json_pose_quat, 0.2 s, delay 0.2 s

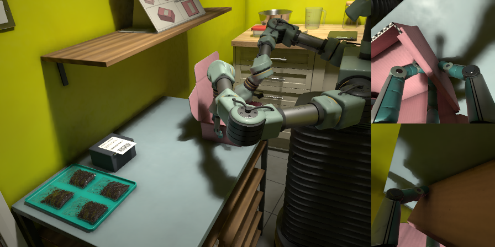R 513 30 821, 55 1 -83, -23 96 -14, 3, tips 0 -17 143, 3 5 141, -6 2 141. L 460 257 842, 0 0 -100, 1 100 0, 15, tips 0 18 145, 11 -8 143, -11 -8 142. Base. Camera 87 1147 1413, 45 -75 -48, -88 -47 -8
{"right": {"position": [0.513, 0.030, 0.821], "rotation": [0.287, -0.130, 0.948, -0.033], "gripper": 0.003, "thumb": [0.000, -0.017, 0.143], "index": [0.003, 0.005, 0.141], "middle": [-0.006, 0.002, 0.141]}, "left": {"position": [0.460, 0.257, 0.842], "rotation": [0.000, -0.007, -1.000, 0.000], "gripper": 0.015, "thumb": [0.000, 0.018, 0.145], "index": [0.011, -0.008, 0.143], "middle": [-0.011, -0.008, 0.142]}, "base": [0.000, 0.000, 0.000]}

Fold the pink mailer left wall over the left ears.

{"right": {"position": [0.512, 0.030, 0.819], "rotation": [0.286, -0.130, 0.949, -0.031], "gripper": 0.000, "thumb": [0.000, -0.007, 0.139], "index": [-0.005, -0.002, 0.134], "middle": [0.005, -0.003, 0.134]}, "left": {"position": [0.460, 0.256, 0.842], "rotation": [0.000, -0.007, -1.000, -0.001], "gripper": 0.000, "thumb": [0.000, 0.008, 0.142], "index": [0.006, -0.004, 0.141], "middle": [-0.007, -0.004, 0.140]}}
